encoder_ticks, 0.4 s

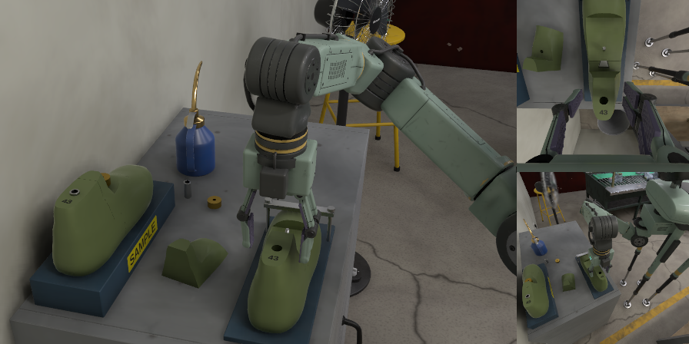R joints 13 114 -64 105 120 -109 -12, 508 289 1033, 2 -4 -100, -91 -41 -1, 67. Torso joints 580. Base. Camera 121 853 1539, 52 -69 -51, -80 -61 2
2193,3345,1322,3245,3418,811,1914,67,580,0,0,2048

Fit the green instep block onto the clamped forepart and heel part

2252,3358,1364,3199,3333,842,1868,94,580,0,0,2048
